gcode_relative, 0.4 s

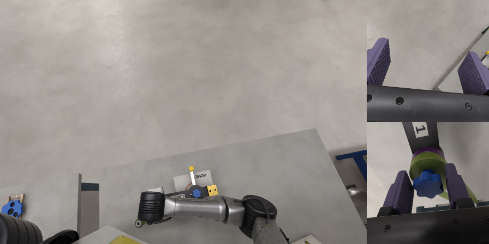R 134 89 175, 0 0 -100, -87 -50 0, 45. L 282 450 787, 76 -19 -62, -40 -89 -21, 94. Base. Head 20 69. Camera 212 19 898, 34 12 -93, 34 -94 0

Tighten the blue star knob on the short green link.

T1 G91 G1 X-0.3 Y0.2 Z-0.3 A0.0 B0.0 C29.1 S44.9
